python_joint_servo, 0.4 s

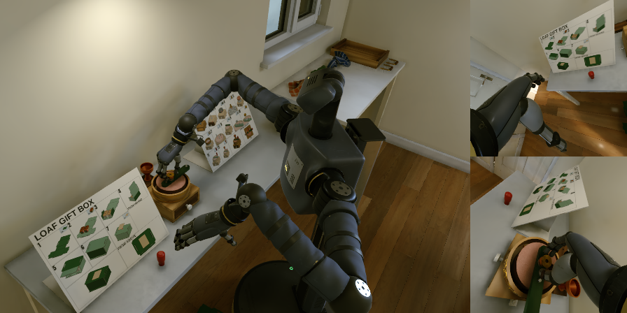R joints 103 61 -114 110 79 -41 20, 539 -224 963, -1 -1 -100, 83 56 -1, 36, tips 15 22 124, 23 72 125, 6 72 125, -10 40 64, -22 40 58. L joints 99 76 -72 126 83 -82 41, 455 284 1137, 0 0 -100, -98 18 0, 96, tips 15 28 114, 21 -121 114, 4 -122 115, -13 -122 112, -29 -118 91. Torso joints 701. Base. Camera 545 941 1954, -18 -77 -61, -98 17 7
right.servo_j([1.792, 1.057, -1.981, 1.920, 1.381, -0.723, 0.354])
right.gripper.move(0.036)
right.move_thumb(0.015, 0.022, 0.124)
right.move_index(0.023, 0.072, 0.125)
right.move_middle(0.006, 0.072, 0.125)
right.move_ring(-0.010, 0.040, 0.064)
right.move_little(-0.022, 0.040, 0.058)
left.servo_j([1.721, 1.324, -1.257, 2.200, 1.453, -1.425, 0.711])
left.gripper.move(0.096)
left.move_thumb(0.015, 0.028, 0.114)
left.move_index(0.021, -0.121, 0.114)
left.move_middle(0.004, -0.122, 0.115)
left.move_ring(-0.013, -0.122, 0.112)
left.move_little(-0.029, -0.118, 0.091)
torso.move(0.701)
base.move(0.000, 0.000, 0.000)

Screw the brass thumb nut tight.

right.servo_j([1.560, 1.025, -1.681, 1.679, 1.938, -0.920, -0.677])
right.move_middle(0.006, 0.073, 0.125)
right.move_ring(-0.010, 0.040, 0.066)
right.move_little(-0.021, 0.039, 0.060)
left.servo_j([1.732, 1.322, -1.265, 2.198, 1.456, -1.425, 0.711])
left.move_thumb(0.015, 0.027, 0.114)
left.move_index(0.021, -0.122, 0.114)
left.move_little(-0.029, -0.118, 0.092)
torso.move(0.700)
